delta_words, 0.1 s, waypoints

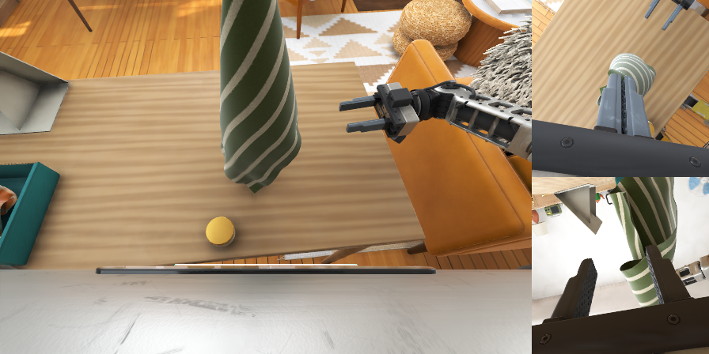R 181 389 346, -99 9 -12, 12 0 -99, 50. L -11 60 283, 30 88 36, 50 18 -85, 2. Base. Head 0 63. Camera 520, 0 89 45, 100 0 0

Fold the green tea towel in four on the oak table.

R up 1 tipaway 0 L right 0 tipaway 0 close 2 B500500500 E501500
